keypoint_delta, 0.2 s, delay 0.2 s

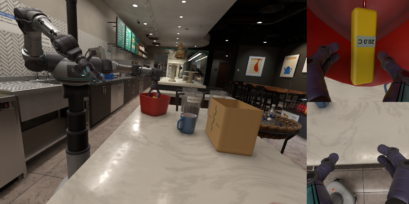R -201 56 539, 72 69 -8, -10 0 -99, 48, tips 0 -30 96, 8 29 97, -8 30 96. L 17 187 943, -2 98 -20, 100 0 -8, 48, tips 0 31 96, 8 -28 97, -8 -28 97. Camera 1176, 2 22 97, 100 -8 0

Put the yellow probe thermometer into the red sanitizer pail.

R500500500500500504499500495i500501500m500500500 L497491500507501500495501501t500502500i500496500m500496500
